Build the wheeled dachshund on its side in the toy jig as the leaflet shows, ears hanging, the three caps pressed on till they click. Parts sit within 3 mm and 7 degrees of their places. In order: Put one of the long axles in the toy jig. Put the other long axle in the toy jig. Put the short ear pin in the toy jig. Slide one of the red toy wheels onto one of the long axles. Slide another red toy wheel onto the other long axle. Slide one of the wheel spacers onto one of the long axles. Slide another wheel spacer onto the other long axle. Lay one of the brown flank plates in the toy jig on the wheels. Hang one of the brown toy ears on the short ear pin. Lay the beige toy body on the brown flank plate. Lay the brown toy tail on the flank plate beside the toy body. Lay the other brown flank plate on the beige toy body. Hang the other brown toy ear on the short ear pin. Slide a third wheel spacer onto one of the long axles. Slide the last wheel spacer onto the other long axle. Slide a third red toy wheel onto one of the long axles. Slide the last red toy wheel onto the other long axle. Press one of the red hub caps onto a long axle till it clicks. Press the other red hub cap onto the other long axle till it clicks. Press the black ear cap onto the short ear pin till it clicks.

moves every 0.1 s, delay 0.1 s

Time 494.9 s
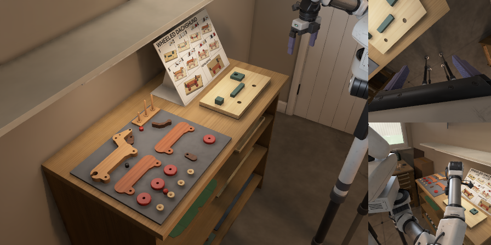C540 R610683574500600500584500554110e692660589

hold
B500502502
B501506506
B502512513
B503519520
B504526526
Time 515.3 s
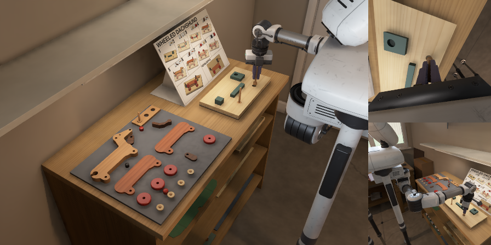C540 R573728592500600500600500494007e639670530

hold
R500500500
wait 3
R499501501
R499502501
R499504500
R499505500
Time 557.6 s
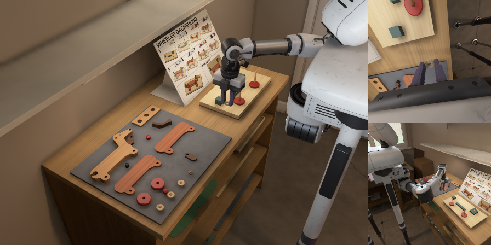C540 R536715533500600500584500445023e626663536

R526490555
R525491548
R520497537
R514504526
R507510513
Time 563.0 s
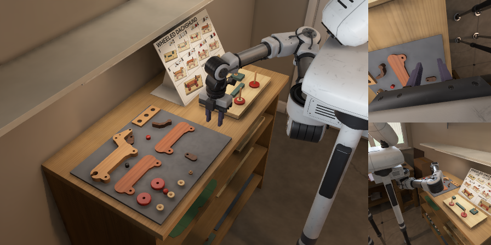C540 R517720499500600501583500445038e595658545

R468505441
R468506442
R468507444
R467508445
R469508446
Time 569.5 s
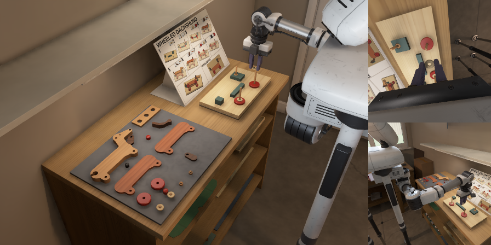C540 R571712588499600499583500445023e638667530

R503514507
R500510501
hold
hold
R499501500
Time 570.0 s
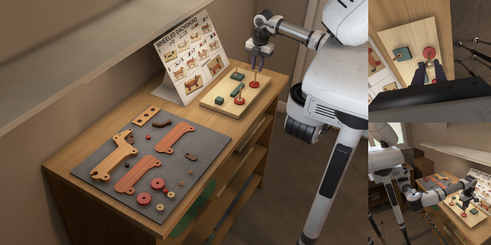C540 R572716591500600500583500445023e638669530

hold
hold
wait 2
R500504501
R500507501
R500508501
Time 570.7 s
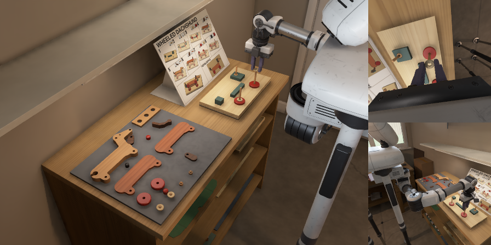C540 R572718592500600500583500445023e638670531

R500507500
R500507500
R500508500
R500515501
R500522502
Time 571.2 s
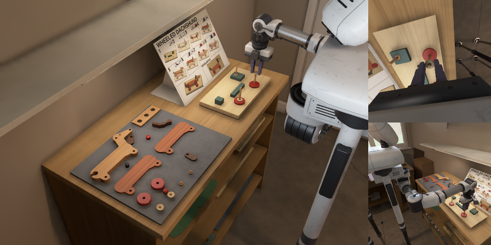C540 R572721592500600500583500445023e638671531

R500526501
R499525500
R500520500
R500514500
R500508500
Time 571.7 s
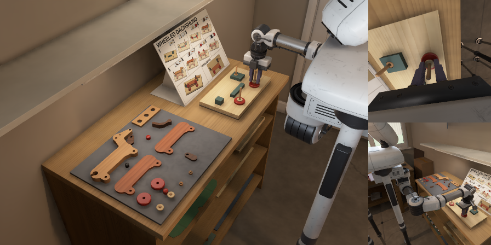C540 R572733592500600500583500445023e638677531

R500504500
hold
R500501500
hold
hold
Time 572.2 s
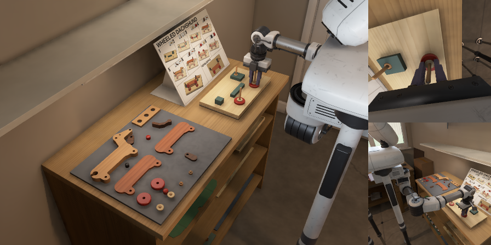C540 R572734592500600500583500445023e638678531

hold
R500501500500500500515
R500501500500500500511
hold
hold
hold
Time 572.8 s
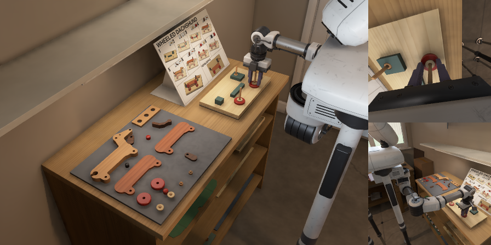C540 R572734592500600500583500445034e639678531

hold
R500498501
R500492501
R499480501
R499465501
R496457498
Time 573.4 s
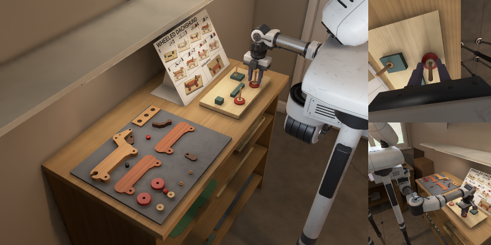C540 R572731592500600500583500445034e638676531

R489460491
R477470478
R464482464e492492504
R454492455500500500532
R448499451
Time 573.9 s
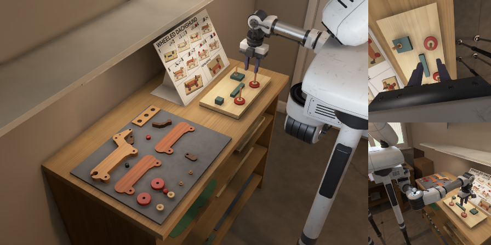C540 R563714585500600500583500445034e636667532

R447502451
R447504450499500500500
R448506451
R449507453
R448509454
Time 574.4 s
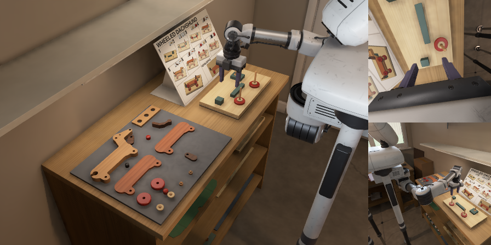C540 R537715560500600500583500445066e624665538

R446510452
R446511451
R446512452
R448513453
R449511453
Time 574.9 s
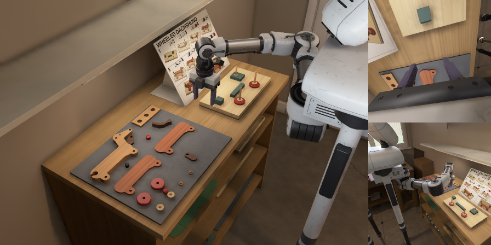C540 R507721534500600500583500445066e593664546

R452511455
R454511458
R461514464
R471516471
R482518482
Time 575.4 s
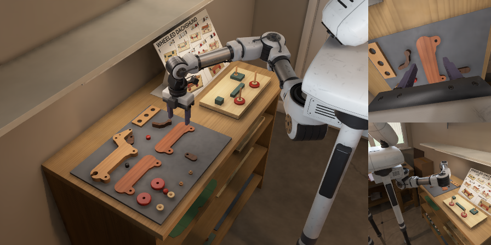C540 R484727513501600500583500445066e567665545

R491518492
R498515499
R500509500
R501504501
hold
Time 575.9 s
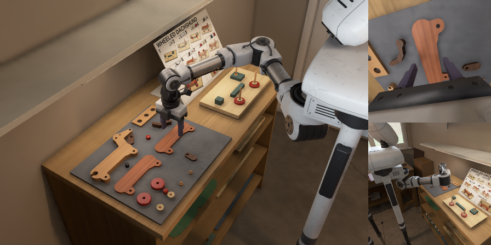C540 R481734510500600500583500445066e564668545

hold
R500500500
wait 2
R500503499
R500507499
R501510499
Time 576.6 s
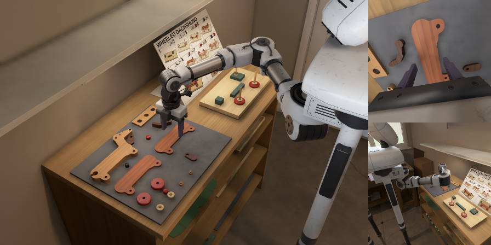C540 R481736510500600500583500445066e564669545

R501511500
R501512501
R501512501
R501508500
R500504500
